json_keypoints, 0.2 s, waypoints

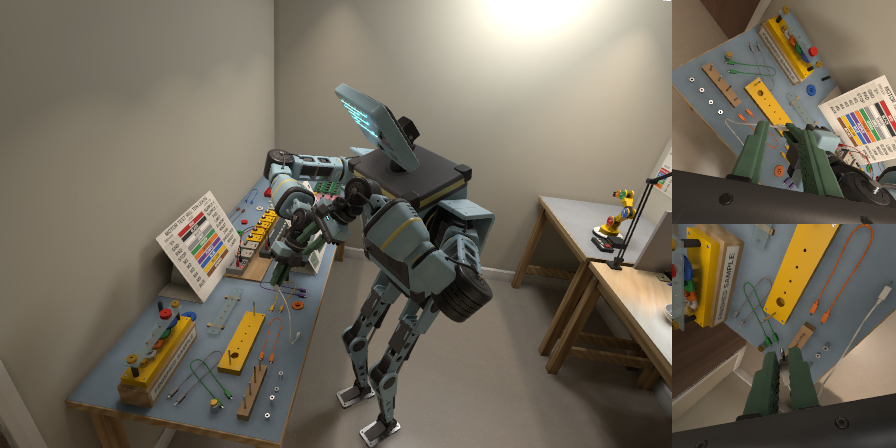R 502 21 270, 48 6 -87, -87 -4 -49, 11. L 474 147 472, 52 -35 -78, -5 -92 39, 30. Base. Camera 844 860 995, -47 -73 -49, -86 50 8
{"right": {"points": [443.8, 13.6, 374.5, 515.3, 21.4, 277.2, 488.3, 20.4, 262.2]}, "left": {"points": [411.7, 189.3, 565.2, 473.3, 124.0, 481.8, 475.7, 170.0, 462.4]}, "base": [0.0, 0.0, 0.000]}

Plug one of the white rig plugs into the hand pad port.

{"right": {"points": [427.6, -11.7, 401.5, 500.2, 2.5, 306.5, 483.6, 0.4, 295.6]}, "left": {"points": [408.1, 180.6, 570.1, 471.8, 113.3, 489.9, 476.2, 159.2, 470.5]}, "base": [0.0, -0.1, 0.000]}
